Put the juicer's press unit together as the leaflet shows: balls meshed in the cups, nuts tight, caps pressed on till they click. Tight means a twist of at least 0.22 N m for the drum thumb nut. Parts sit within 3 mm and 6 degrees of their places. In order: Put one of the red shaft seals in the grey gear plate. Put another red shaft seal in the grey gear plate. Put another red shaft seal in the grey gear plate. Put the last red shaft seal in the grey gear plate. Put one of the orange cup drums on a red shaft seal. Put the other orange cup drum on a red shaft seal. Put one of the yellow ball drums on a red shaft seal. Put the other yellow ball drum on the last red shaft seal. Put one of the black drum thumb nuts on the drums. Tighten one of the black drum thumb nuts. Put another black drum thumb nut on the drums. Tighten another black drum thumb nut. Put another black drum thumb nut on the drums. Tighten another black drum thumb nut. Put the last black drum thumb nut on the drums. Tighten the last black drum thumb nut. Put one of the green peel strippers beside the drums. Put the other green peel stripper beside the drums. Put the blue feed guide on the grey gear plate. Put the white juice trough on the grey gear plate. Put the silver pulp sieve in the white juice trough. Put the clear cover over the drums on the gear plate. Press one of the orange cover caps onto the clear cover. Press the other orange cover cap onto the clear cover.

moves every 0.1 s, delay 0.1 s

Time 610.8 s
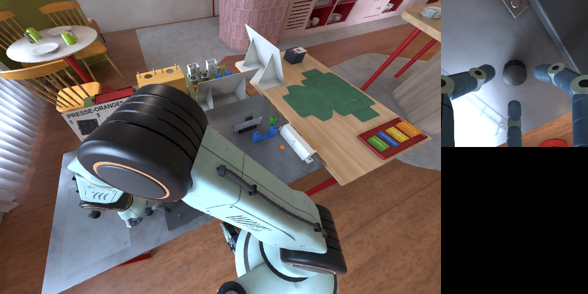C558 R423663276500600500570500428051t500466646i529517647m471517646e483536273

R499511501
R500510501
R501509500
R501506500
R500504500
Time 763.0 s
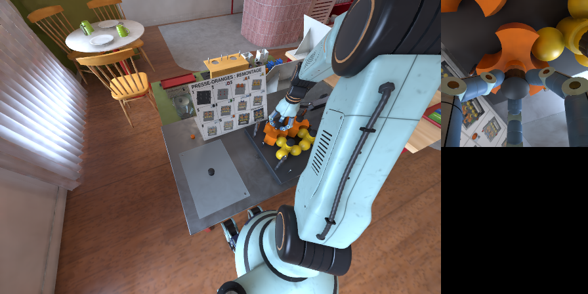C558 R572637367499600501444500417029t500478646i520512646m481511646e554520302

R500501500t500501499
R500502500i498500499m502499499
R500502500t500503499i496498498m504497498
R500502501t500507498i491496497m509495496
Rt500508497i489494496m511494495
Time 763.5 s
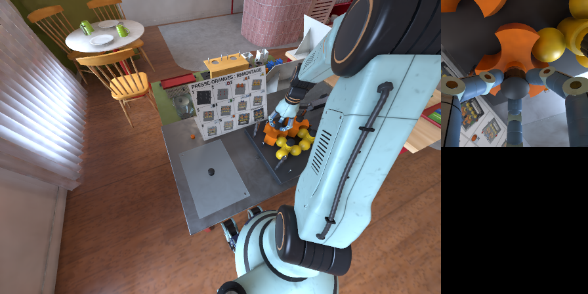C558 R572638367499600501444500417030t500477646i520512646m480512646e554520302

R500501500t500508497
R500502500t500506497i491495496m509494496
R500502500t500505498i493496497m507495497
R500502500t500504499i494497498m506496498
R500502500
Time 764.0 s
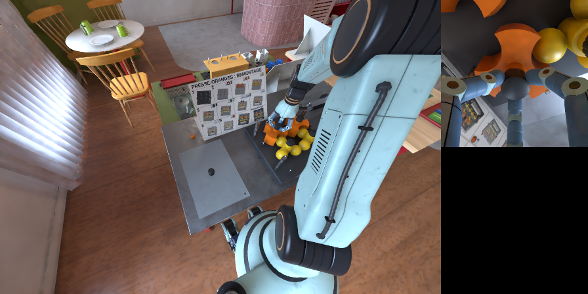C558 R572638367499600501444500417028t500478646i520512646m481511646e554520303

R500500500
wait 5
Rt500504498
R500501500500504500500t500507497i490495495m510494495
R500501500500510500500t500508497i489494495m511493495
R500500500500517500500t500508497i488494495
R500500500500523500500m511493495
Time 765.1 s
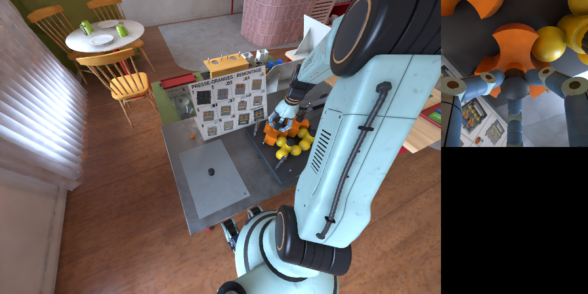C558 R572638367499600501438500421028t500478646i520511646m481512646e554520303

R500501500500529500500
R500501500499533500500
R500501500499535501500
R500500500499535501500
R500500500499535500500
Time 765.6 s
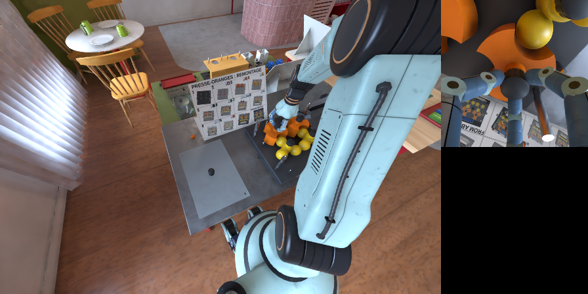C558 R572638367499600501406499466028t500478646i520511646m482511646e554520303

R500501500499535500500
R500501500500535500500
R500501500500535500500
R500501500499535501500
R500501500499535501500
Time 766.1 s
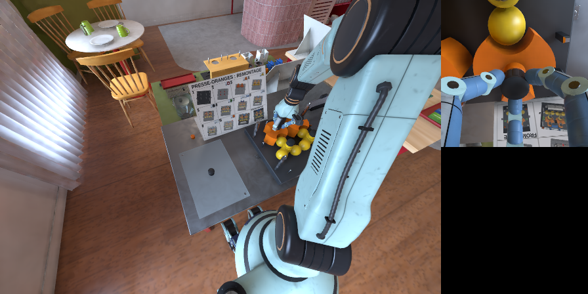C558 R572638367499600501405499531028t500478646i520511646m482511646e554520303

R500501500499536500500
R500501500500535500500
R500501501500535500500
R500500501499535501500i488495495m510492495
R500501501499535501500
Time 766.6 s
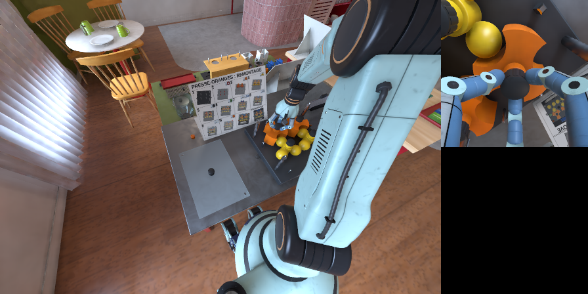C558 R572639367499600501445499584028t500478646i520511646m482511646e554520303

R500501500500536500500
R500500500500535500500
R500501500500535501500
R500501501500535501500
R500500501499535500500
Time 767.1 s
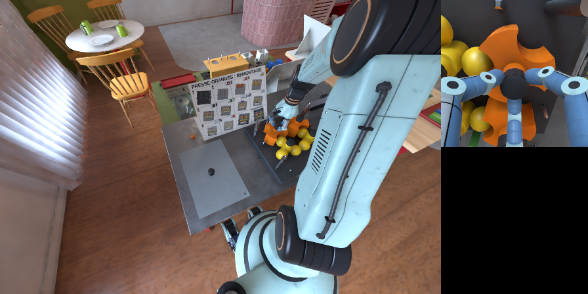C558 R572639367498600501509499600028t500478646i520511646m482511646e554520303

R500501501499535500500
R500501500500535500500
R500501500500535500500
R500501501500535501500
R500500501500535501500
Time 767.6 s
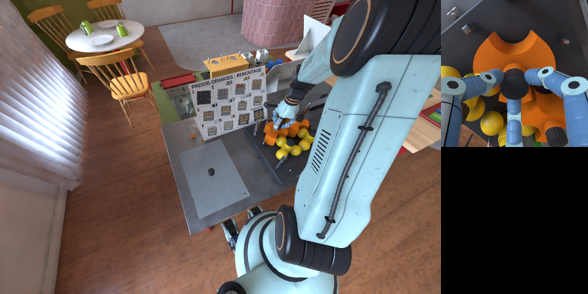C558 R572639367499600501569500572028t500478646i519510646m481510646e554520303

R500500500499535500500
R500501500499535500500
R500501501500535500500
R500501501500536500500
R500501501500536500500
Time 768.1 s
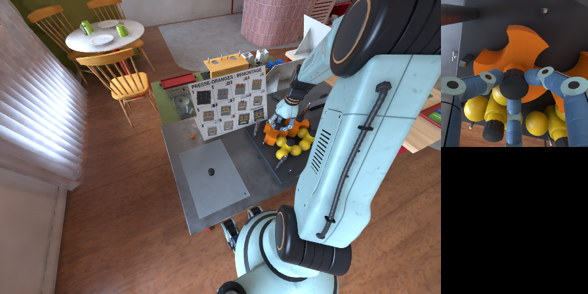C558 R572639367498600501599501514028t500478646i519511646m481510646e554520303

R500501501500535501500
R500500501500535501500
R500501501499536500500
R500501501499536500500
R500500501500535500500
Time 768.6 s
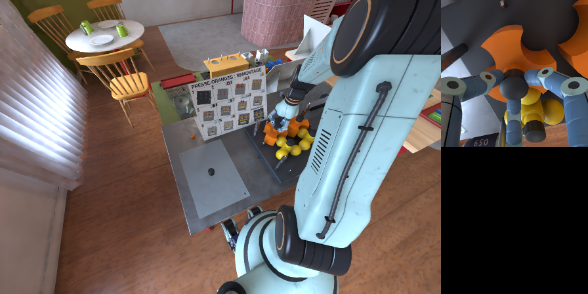C558 R572639367498600501586502449028t500478646i519511646m481510646e554520303

R500501500500535500500
R500501500500535500500
R500500501499536500500
R500501501499533500500
R500501501500528500500
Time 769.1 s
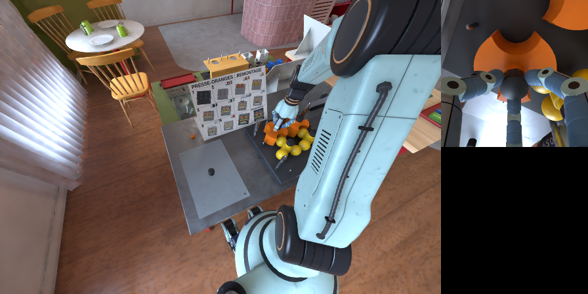C558 R572639367499600501535501406028t500478646i519511646m481511646e554520303

R500500500500523500500
R500501500500518500500
R500501501500511500500
hold
hold
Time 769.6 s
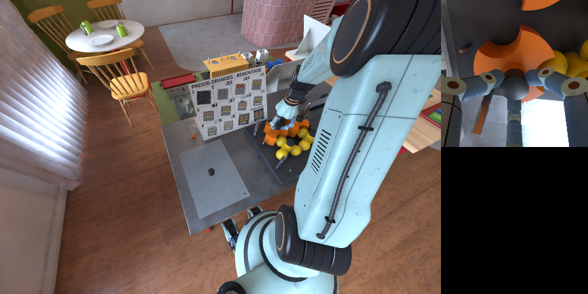C558 R572639367499600501497501400028t500478646i519511646m481511646e554520303

Ri490494496m510494496
Rt500503499i496497498m504497498
Rt500499500i501500500m499500500
Rt500497500i502501500m498501500
Rt500495500i503502500m496502500
Rt500492500i506504500m494503500
Ri506504500m494503500
Ri504502500m496502500
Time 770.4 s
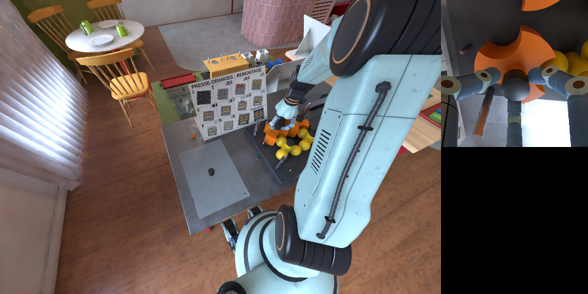C558 R572639368499600501497501400040t500471646i524514646m476514646e554520303

hold
R500500499
R500500499499500499500
R500500499499494499500
R500500500500485499500
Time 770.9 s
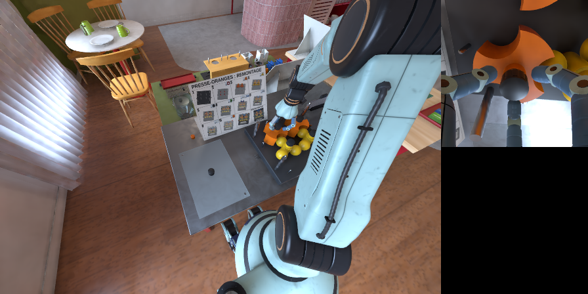C558 R572639367500600500498500400046t500469646i527516646m473515646e554520303

R500500500500475500500
R500500500500466500500
R500500500500458500500
R500500500500451500500
R500500500500449500500
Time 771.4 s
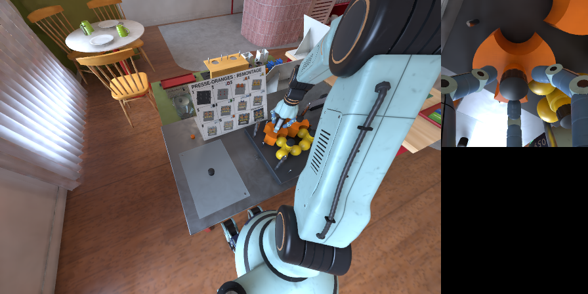C558 R572639367500600500556500417046t500469646i527515646m473515646e554520303

R500500500500447500500
R500500500500447500500
R500500500500448500500
R500500500500448500500
R500500500500448500500
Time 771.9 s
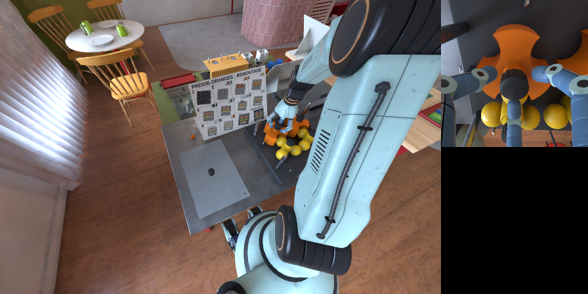C558 R572639367500600500600500502046t500469646i527515646m473515646e554520303

R500500500500448500500
R501500500500448500500
R501500500500447500500
R500500500499448500500
R499500500499448500500
